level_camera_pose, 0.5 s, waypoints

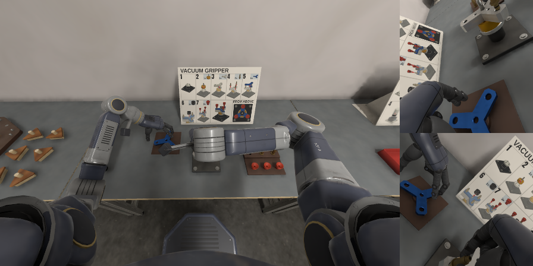R -13 447 268, 1 100 1, -18 -1 98, 0, tips 15 37 124, 16 59 125, 6 45 63, -10 42 56, -22 42 51. L -195 528 386, 0 100 0, -97 0 -26, 96, tips 15 10 124, 23 -103 125, 6 -103 126, -10 -40 66, -22 -39 60. Base. Head 0 52. Camera 589, 0 79 61, 100 0 0
R497612317501600501482499598000t500500500i500500500m500500500r500500500l500500500 L451632347500600500403500474096t500500500i500500500m500500500r500500500l500500500 B500500500 E500500

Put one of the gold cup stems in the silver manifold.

R497615317501600501482499598000t502511497i501490497r500501500 Lm500499500
